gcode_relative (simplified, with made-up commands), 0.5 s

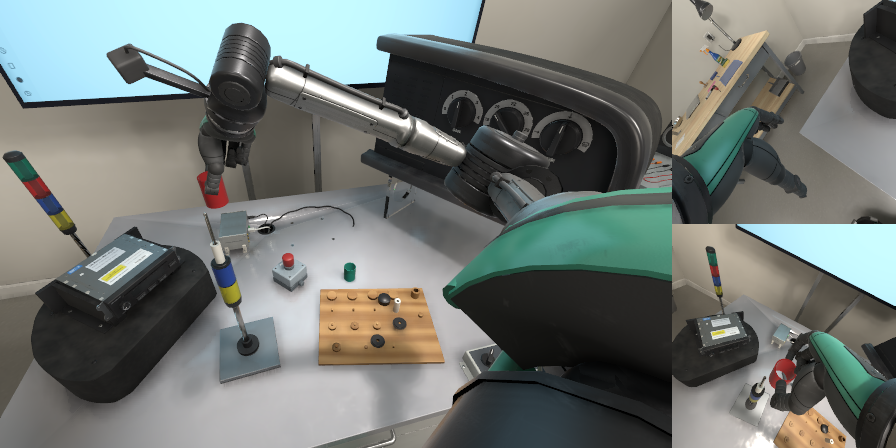R 507 -186 1240, 12 28 -95, 91 -40 -1, 19, tips 17 24 106, 17 70 107, 6 45 65, -10 42 57, -22 41 52. L 449 280 1018, -1 0 -100, -82 -57 1, 96, tips 15 12 123, 21 -106 124, 4 -106 125, -13 -107 122, -28 -104 102. Base. Head -42 38. Camera 68 -58 1486, 58 -53 -62, -67 -74 0

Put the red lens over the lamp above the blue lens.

T1 G91 G1 X6.4 Y17.8 Z-66.8 A0.0 B0.0 C0.0 S3.6
